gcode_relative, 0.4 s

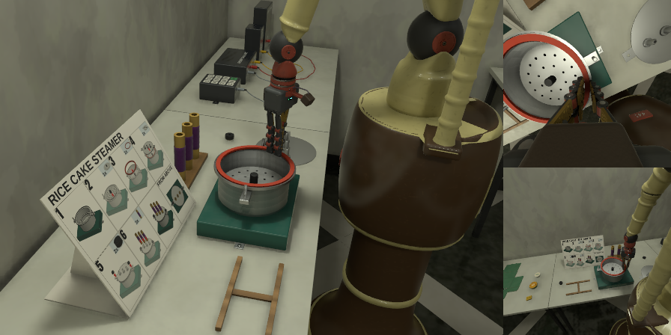R 372 112 162, 0 -2 -100, -34 -94 2, 12. Base. Camera 141 1211 760, 22 -83 -51, -95 -30 6

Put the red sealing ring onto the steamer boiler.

G91 G1 X0.9 Y0.1 Z0.5 A0.1 B0.5 C0.0 S26.1
